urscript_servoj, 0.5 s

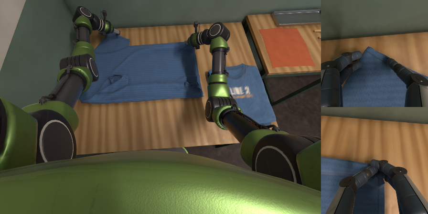R joints 0 28 77 44 -82 61, 760 -127 56, 64 9 -76, 26 -96 10, 0, tips 0 -1 144, 12 0 146, -12 9 147. L joints 18 49 38 45 -76 51, 821 368 26, 54 8 -84, -1 -100 -9, 51, tips 0 35 146, 12 -34 146, -12 -34 147. Torso joints 551. Base. Camera 90 5 730, 34 2 -94, 7 -100 0
servoj([-0.0069, 0.4971, 1.3418, 0.7673, -1.4285, 1.0670]) # right
rq_move(255) # right
set_thumb([0.000, -0.001, 0.144]) # right
set_index([0.012, 0.000, 0.146]) # right
set_middle([-0.012, 0.009, 0.147]) # right
servoj([0.3141, 0.8622, 0.6576, 0.7776, -1.3227, 0.8933]) # left
rq_move(151) # left
set_thumb([0.000, 0.035, 0.146]) # left
set_index([0.012, -0.034, 0.146]) # left
set_middle([-0.012, -0.034, 0.147]) # left
set_torso([0.551])
set_base([0.000, 0.000, 0.0000])

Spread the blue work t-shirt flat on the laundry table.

servoj([-0.0071, 0.4989, 1.3378, 0.7670, -1.4276, 1.0661]) # right
set_thumb([0.000, 0.023, 0.129]) # right
set_index([0.012, -0.019, 0.135]) # right
set_middle([-0.012, -0.014, 0.136]) # right
servoj([0.3148, 0.8771, 0.6003, 0.7868, -1.2921, 0.8609]) # left
rq_move(150) # left
set_index([0.012, -0.033, 0.147]) # left
set_base([0.000, 0.000, -0.0002])
